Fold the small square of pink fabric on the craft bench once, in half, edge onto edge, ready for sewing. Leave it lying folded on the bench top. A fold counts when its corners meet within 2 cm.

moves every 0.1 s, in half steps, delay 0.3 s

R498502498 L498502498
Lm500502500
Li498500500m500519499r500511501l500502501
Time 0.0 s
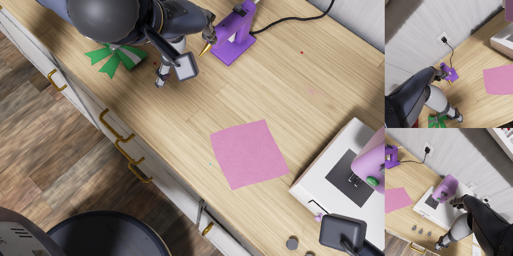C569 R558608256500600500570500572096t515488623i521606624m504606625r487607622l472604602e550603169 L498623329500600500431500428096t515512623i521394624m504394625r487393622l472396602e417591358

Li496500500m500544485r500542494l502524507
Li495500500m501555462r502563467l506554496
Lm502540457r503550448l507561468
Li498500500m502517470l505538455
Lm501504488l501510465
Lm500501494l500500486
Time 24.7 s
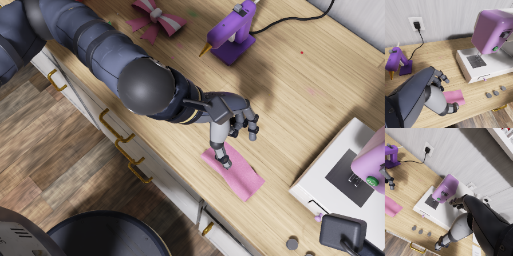C569 R558608256500600500570500572096t515488623i521606624m504606625r487607622l472604602e550603169 L521642297532582452434482427038t514489624i515417625m507456574r490460566l479461559e433626353

done
